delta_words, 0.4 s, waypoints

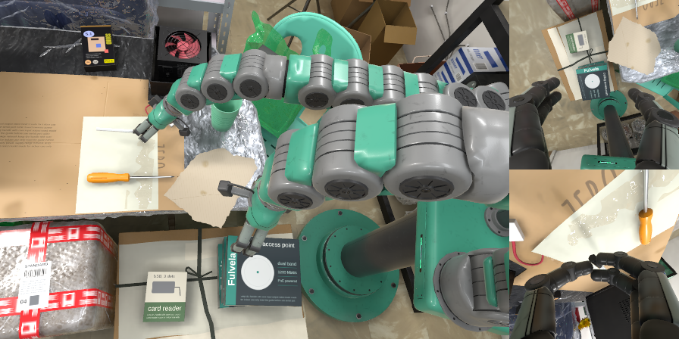R -139 873 485, -56 83 -6, -34 -29 -89, 0, tips 0 -10 130, 12 10 132, -12 2 128. L 116 621 177, -9 100 0, 21 2 98, 100, tips 0 60 146, 12 -57 147, -12 -57 147. Camera 948, 18 90 40, 98 -20 0

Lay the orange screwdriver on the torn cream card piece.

R right 35 up 88 away 12 tipnear 7 cw 12 tipright 9 open 1t500504497i500494497m500500500 L left 76 down 55 away 51 tipaway 1 ccw 5 tipleft 8 close 26t500489500i500518500m500518500
